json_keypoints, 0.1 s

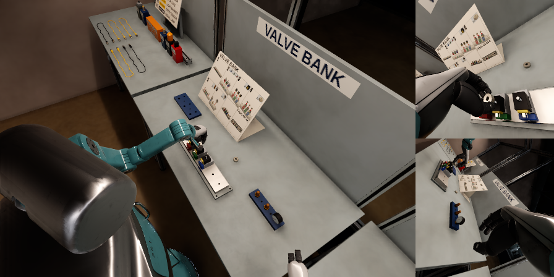R 481 -260 172, 50 18 -85, 45 78 44, 30, tips 15 24 125, 24 69 125, 6 69 125. L 459 332 128, 0 0 -100, -86 -51 0, 18, tips 15 -29 124, 23 -62 125, 6 -62 125. Base. Camera 182 -229 977, 30 53 -79, 87 -49 0
{"right": {"points": [420.6, -282.1, 273.9, 469.6, -279.4, 161.6, 492.0, -240.5, 183.3], "thumb": [15.1, 24.2, 124.8], "index": [23.8, 69.1, 125.4], "middle": [6.4, 69.1, 125.3]}, "left": {"points": [458.8, 330.9, 248.2, 442.5, 321.8, 128.1, 475.2, 341.2, 128.2], "thumb": [15.0, -28.9, 124.2], "index": [23.4, -61.7, 125.2], "middle": [6.3, -62.2, 125.5]}, "base": [0.0, 0.0, 0.000]}

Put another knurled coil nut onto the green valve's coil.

{"right": {"points": [420.6, -282.0, 273.7, 469.5, -279.4, 161.3, 492.0, -240.3, 183.2], "thumb": [14.7, 24.0, 124.4], "index": [23.5, 69.4, 125.6]}, "left": {"points": [458.4, 331.5, 241.2, 448.9, 325.5, 121.1, 468.9, 337.4, 121.2], "thumb": [14.8, -39.0, 121.4], "index": [22.9, -58.1, 124.6], "middle": [5.6, -56.4, 123.4]}}
